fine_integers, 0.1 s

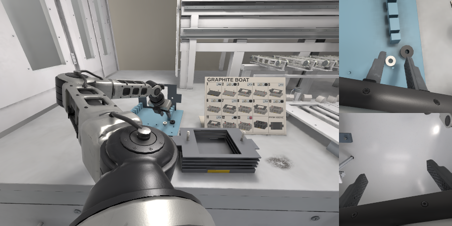R 160 -554 1023, 0 0 -100, 0 100 0, 110. L 191 741 899, 35 39 -85, 74 -67 0, 35. Base. Head 77 28. Camera 61 89 1261, 20 86 -47, 97 -23 0
15988,-55387,102348,2,31412,8,11000,19102,74091,89912,-25876,-11477,-7273,3537,0,0,0,13403,4857

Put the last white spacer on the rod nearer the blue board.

16012,-55401,102316,3,31417,-2,11000,18736,74418,88161,-25934,-11377,-7274,3537,-8,0,1,13381,4858
